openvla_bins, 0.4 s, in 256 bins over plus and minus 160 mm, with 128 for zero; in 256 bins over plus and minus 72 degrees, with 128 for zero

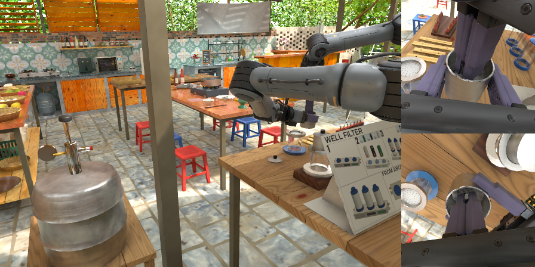R 457 -81 1183, 3 95 31, -27 31 -91, 5. L 458 -70 1187, 85 7 51, 48 26 -84, 60. Base. Camera 1354, -3 -95 -32

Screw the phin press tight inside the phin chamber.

128 127 128 128 127 128 49 128 128 128 128 128 128 137 128 128 128
